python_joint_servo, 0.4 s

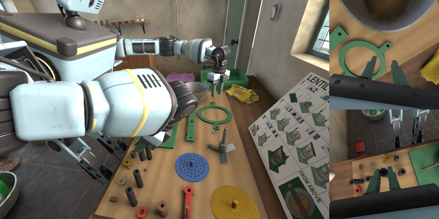R joints 128 44 -118 100 -54 95 49, 386 -248 935, -61 0 -79, 0 100 0, 19. L joints 111 21 -92 50 -91 85 -20, 660 214 895, 0 0 -100, 76 65 0, 38. Torso joints 421. Base. Camera 555 -554 1265, -21 83 -52, 98 20 -9
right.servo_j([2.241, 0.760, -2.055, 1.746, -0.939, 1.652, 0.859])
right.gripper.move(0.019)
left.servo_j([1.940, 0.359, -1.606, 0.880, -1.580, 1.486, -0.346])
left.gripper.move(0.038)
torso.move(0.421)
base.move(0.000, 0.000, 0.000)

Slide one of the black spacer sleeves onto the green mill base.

right.servo_j([2.333, 0.664, -1.951, 1.790, -0.777, 1.678, 1.058])
right.gripper.move(0.000)
